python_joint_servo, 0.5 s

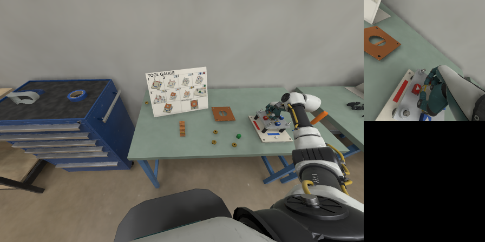R joints 29 54 58 56 -61 -16, 475 -666 947, 0 0 -100, 98 -19 0, 9, tips 18 29 106, 18 63 108, 6 44 66, -10 41 59, -22 41 54. Torso joints 402. Base. Head -12 48. Camera 73 -23 1502, 65 -14 -75, -21 -98 0
arm.servo_j([0.499, 0.947, 1.015, 0.975, -1.072, -0.284])
arm.gripper.move(0.009)
arm.move_thumb(0.018, 0.029, 0.106)
arm.move_index(0.018, 0.063, 0.108)
arm.move_middle(0.006, 0.044, 0.066)
arm.move_ring(-0.010, 0.041, 0.059)
arm.move_little(-0.022, 0.041, 0.054)
torso.move(0.402)
base.move(0.000, 0.000, 0.000)
head.move(-0.210, 0.838)

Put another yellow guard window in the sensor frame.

arm.servo_j([0.394, 0.983, 1.088, 1.038, -0.986, -0.239])
arm.gripper.move(0.006)
arm.move_thumb(0.017, 0.031, 0.105)
arm.move_index(0.019, 0.059, 0.106)
arm.move_ring(-0.011, 0.042, 0.059)
arm.move_little(-0.021, 0.041, 0.053)
